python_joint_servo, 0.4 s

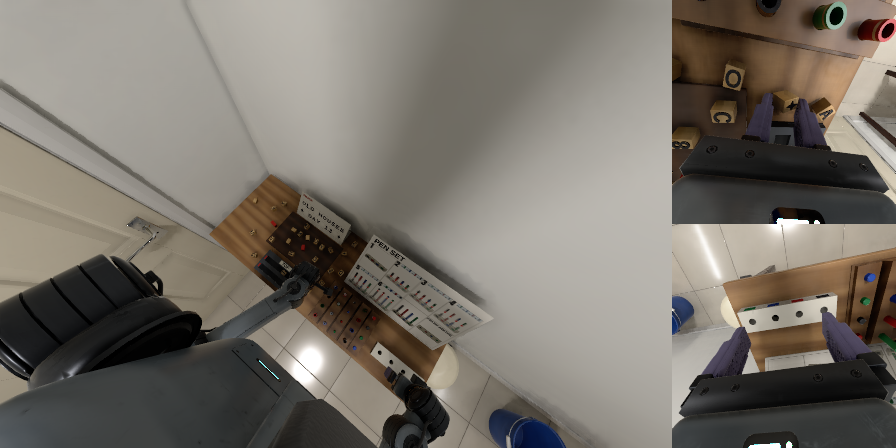R joints -47 -6 2 125 13 -78 -18, 159 -259 139, 0 0 -100, 0 100 0, 94. L joints -26 -1 -14 94 21 -78 82, 201 178 21, -17 0 -99, -99 1 17, 30. Torso joints 663. Base. Head 37 69. Camera 205 34 970, 29 22 -93, 60 -80 0
right.servo_j([-0.812, -0.105, 0.037, 2.184, 0.221, -1.362, -0.318])
right.gripper.move(0.094)
left.servo_j([-0.446, -0.010, -0.238, 1.632, 0.359, -1.353, 1.435])
left.gripper.move(0.030)
torso.move(0.663)
base.move(0.000, 0.000, 0.000)
head.move(0.646, 1.201)

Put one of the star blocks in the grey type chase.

left.servo_j([-0.442, -0.013, -0.234, 1.621, 0.356, -1.347, 1.434])
left.gripper.move(0.046)
head.move(0.645, 1.201)
